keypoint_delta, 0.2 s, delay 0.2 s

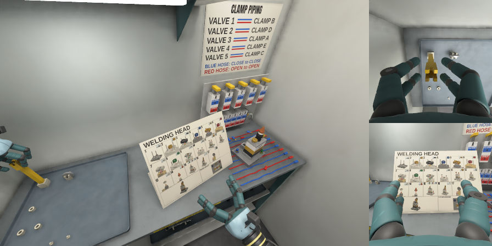R 114 462 206, -51 -7 86, 86 0 51, 112, tips 19 -66 131, 19 66 131, -19 66 131, -19 -66 131. L -665 443 304, -4 99 12, 94 0 35, 39, tips 19 28 131, 19 -27 131, -19 -28 131, -19 28 131. Base. Camera 1473, 0 62 78, 100 0 0

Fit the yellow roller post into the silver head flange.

R500500500500500500500500500t500500500i500500500m500500500r500500500 L496521511492501499506501504t500496499i500505499m500505499r500495499 B500500500
